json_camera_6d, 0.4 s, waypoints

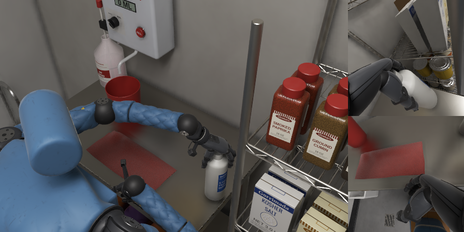R -217 288 1383, -77 31 55, 61 15 77, 56, tips 17 11 124, 27 83 125, 6 83 125, -16 83 121. L 158 173 1323, 4 74 67, -100 9 -4, 75, tips 16 2 125, 27 -88 125, 6 -90 125, -16 -82 121. Camera 2116, -4 -73 -68
{"right": {"position": [-0.217, 0.288, 1.383], "rotation": [-0.154, -0.939, 0.308, 0.615, 0.152, 0.774], "gripper": 0.056, "thumb": [0.017, 0.011, 0.124], "index": [0.027, 0.083, 0.125], "middle": [0.006, 0.083, 0.125], "ring": [-0.016, 0.083, 0.121]}, "left": {"position": [0.158, 0.173, 1.323], "rotation": [0.089, 0.670, -0.737, -0.995, 0.090, -0.038], "gripper": 0.075, "thumb": [0.016, 0.002, 0.125], "index": [0.027, -0.088, 0.125], "middle": [0.006, -0.090, 0.125], "ring": [-0.016, -0.082, 0.121]}}

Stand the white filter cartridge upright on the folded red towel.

{"right": {"position": [-0.218, 0.288, 1.383], "rotation": [-0.160, -0.938, 0.308, 0.614, 0.149, 0.775], "gripper": 0.056, "thumb": [0.017, 0.010, 0.124], "index": [0.027, 0.083, 0.125], "middle": [0.006, 0.083, 0.125], "ring": [-0.016, 0.083, 0.121]}, "left": {"position": [0.139, 0.152, 1.317], "rotation": [0.099, 0.672, -0.734, -0.994, 0.094, -0.048], "gripper": 0.059, "thumb": [0.018, -0.024, 0.127], "index": [0.025, -0.065, 0.123], "middle": [0.006, -0.074, 0.123], "ring": [-0.016, -0.081, 0.121]}}
